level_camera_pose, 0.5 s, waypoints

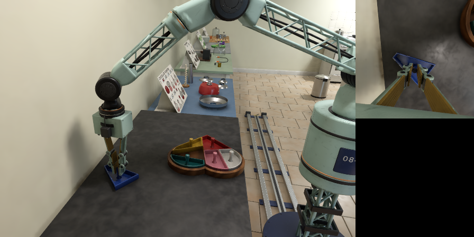R -229 596 823, 1 100 0, 95 -1 -31, 16. Base. Camera 646, 1 42 91, 100 -1 0
R443649456501600500595499469016 B500500500

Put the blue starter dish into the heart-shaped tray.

R446636456500600500596500473000
